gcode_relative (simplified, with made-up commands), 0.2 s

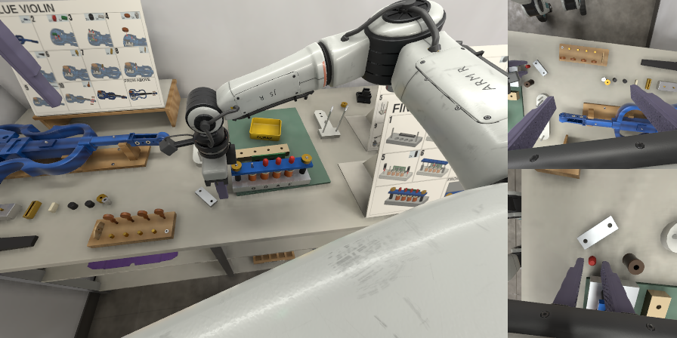R 432 -54 40, 0 0 -100, 97 -25 0, 30. L 483 219 346, 0 0 -100, 0 100 0, 128. Base. Head -22 53. Camera 139 -28 506, 56 -22 -80, -37 -93 0

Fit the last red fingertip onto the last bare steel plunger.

T1 G91 G1 X0.7 Y1.9 Z-15.2
